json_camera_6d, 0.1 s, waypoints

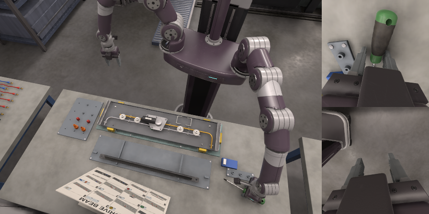R -293 -274 1152, 2 50 87, -99 -8 7, 58. L 425 421 912, 3 49 87, -53 75 -40, 40. Base. Camera 1015, -2 -50 -87
{"right": {"position": [-0.293, -0.274, 1.152], "rotation": [-0.108, 0.865, -0.490, -0.994, -0.082, 0.075], "gripper": 0.058}, "left": {"position": [0.425, 0.421, 0.912], "rotation": [0.850, 0.444, -0.284, -0.526, 0.749, -0.403], "gripper": 0.040}, "base": [0.000, 0.000, 0.000]}

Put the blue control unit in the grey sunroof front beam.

{"right": {"position": [-0.293, -0.273, 1.152], "rotation": [-0.103, 0.865, -0.491, -0.994, -0.077, 0.072], "gripper": 0.058}, "left": {"position": [0.425, 0.411, 0.896], "rotation": [0.850, 0.444, -0.283, -0.525, 0.750, -0.403], "gripper": 0.040}, "base": [0.000, 0.001, -0.001]}
